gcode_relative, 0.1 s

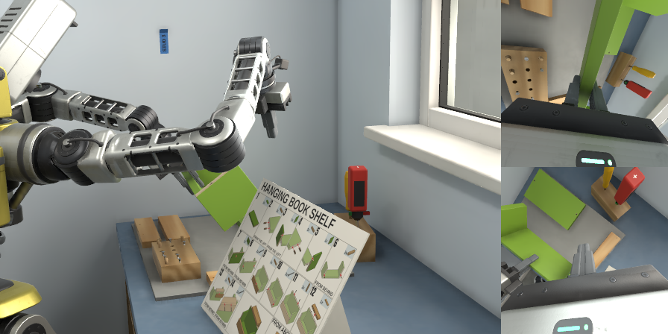R 417 -480 332, 42 0 -91, 0 -100 0, 0. L 410 -271 186, 37 -45 -81, 51 -64 58, 18. Base. Camera -1061 -1140 613, 88 43 -22, 43 -90 -3

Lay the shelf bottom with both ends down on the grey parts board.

T2 G91 G1 X0.0 Y0.0 Z0.0 A0.0 B0.0 C0.0 S0.0
